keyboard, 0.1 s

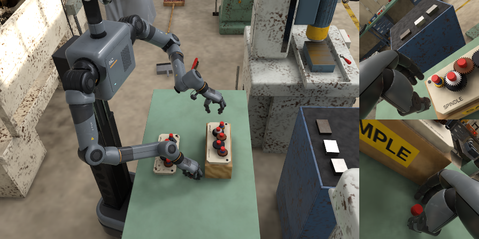R -10 1342 972, 0 100 0, 97 0 -24, 37, tips 17 20 123, 26 73 125, 6 73 124, -13 40 67. L 116 1135 1212, 0 100 0, -100 0 4, 36, tips 17 -20 123, 26 -73 125, 6 -73 124, -13 -41 66. Base. Camera 1358, -4 70 71, 100 5 0

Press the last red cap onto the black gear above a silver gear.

R> x1 thumb 0 1 0 index 0 -2 0 middle 0 -1 0
